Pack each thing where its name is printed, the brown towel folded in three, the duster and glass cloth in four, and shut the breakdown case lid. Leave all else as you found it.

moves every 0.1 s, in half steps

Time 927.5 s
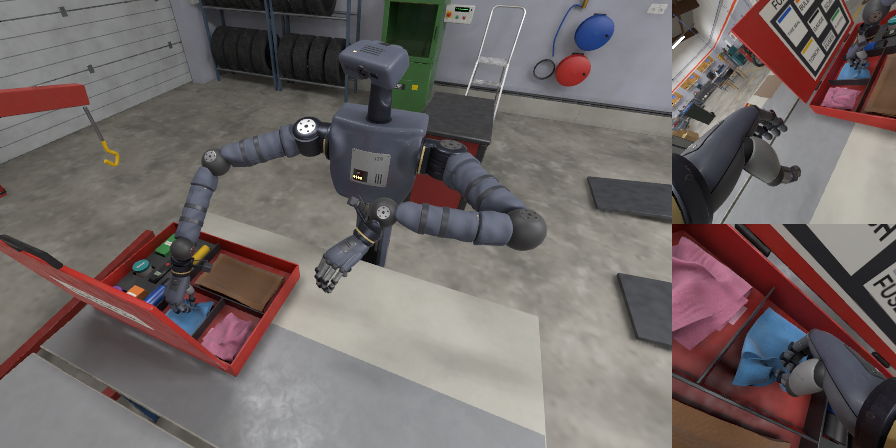C542 R375737403507599515462516409000t517542622i521558625m504557625r487553622l473555609e399642482 L500666379485598490583518553059t515490624i521416625m504416625r487415622l472413609e606621378

R497504497
hold
hold
hold
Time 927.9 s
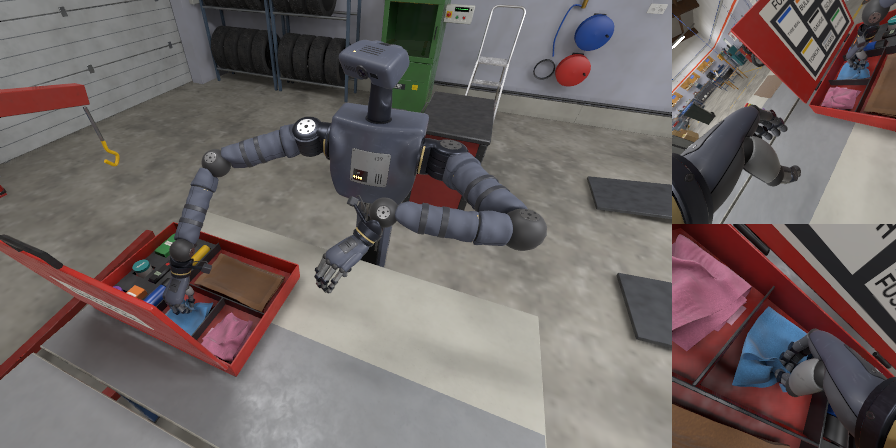C542 R375738402506599515462516409000t517542622i521558625m504557625r487553622l473555609e399643481 L500666379485598490583517553059t515490624i521416625m504416625r487415622l472413609e606621378

R502500501499500502500
R502502504495500503500
R502504504492500504500
R500504503492500504500
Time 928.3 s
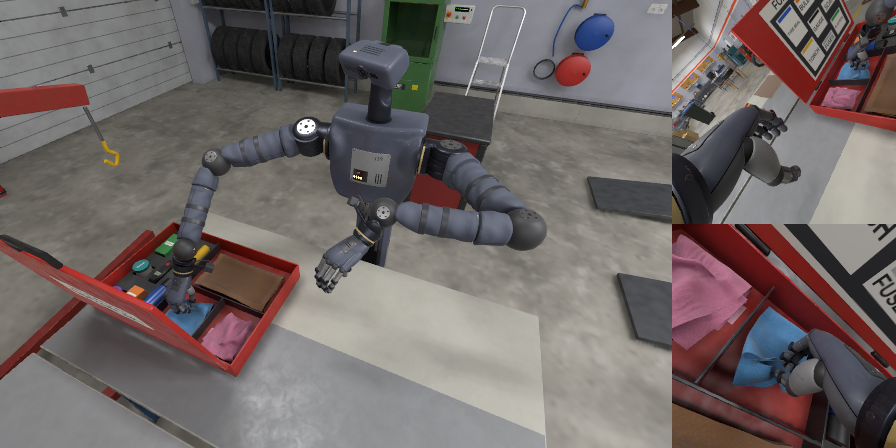C542 R375739403504599511462512408000t517542622i521558625m504557625r487553622l473555609e399642483 L500666379485598490583517553059t515490624i521416625m504416625r487415622l472413609e606621378

R502502504492500504500t500511496
R502502504493500502500i500492497m500496498
R502502504t500506498i500495498m500498499r500502500l499502500
R503500505t499496501i500501500m500503500r500507500l499506500
